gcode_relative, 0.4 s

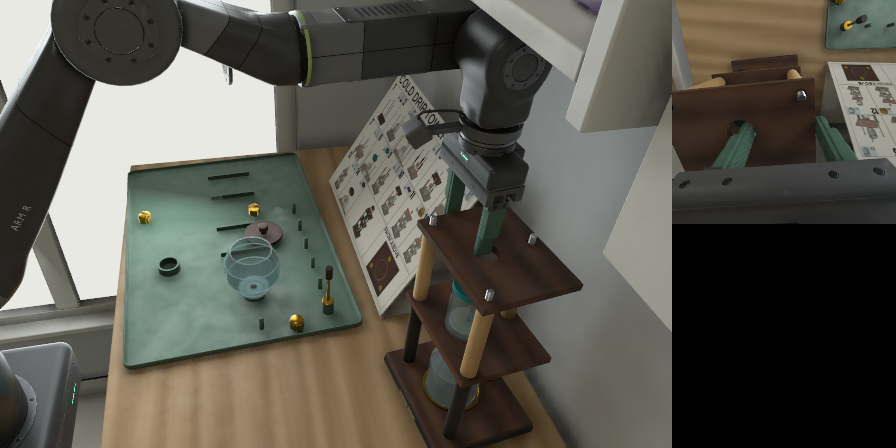R 714 0 294, 1 0 -100, -10 100 0, 69. Base. Camera 416 -498 734, 19 76 -62, 97 -22 3

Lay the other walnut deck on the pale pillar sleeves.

G91 G1 X-0.3 Y0.0 Z-0.8 A0.0 B0.2 C0.0 S81.7
